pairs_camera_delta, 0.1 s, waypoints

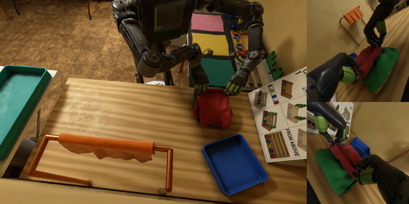R 271 -70 876, 8 70 71, 33 65 -68, 0, tips 19 45 122, 24 61 127, 4 56 125, -13 50 122, -28 52 109. L 415 -59 868, -26 74 62, 59 -39 71, 0, tips 12 -45 121, 20 -60 126, 4 -58 124, -13 -53 122, -28 -56 109. Base. Camera 812, 0 -52 -86

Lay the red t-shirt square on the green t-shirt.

R: position x=+1 y=-5 z=+12 rotation rx=+0.0 ry=+0.0 rz=-0.1 thumb thumb_x=+0 thumb_y=+24 thumb_z=-13 index index_x=-4 index_y=-22 index_z=-8 middle middle_x=+1 middle_y=-8 middle_z=-4 ring ring_x=+0 ring_y=+1 ring_z=+0 little little_x=+0 little_y=+0 little_z=+0 | L: position x=+1 y=-6 z=+12 rotation rx=+0.1 ry=-0.3 rz=-0.4 thumb thumb_x=+6 thumb_y=-20 thumb_z=-10 index index_x=+0 index_y=+19 index_z=-8 middle middle_x=+0 middle_y=+6 middle_z=-3 ring ring_x=+0 ring_y=+0 ring_z=+0 little little_x=+0 little_y=-1 little_z=+0 | base forward=+0 left=+0 turn_left=+0.1
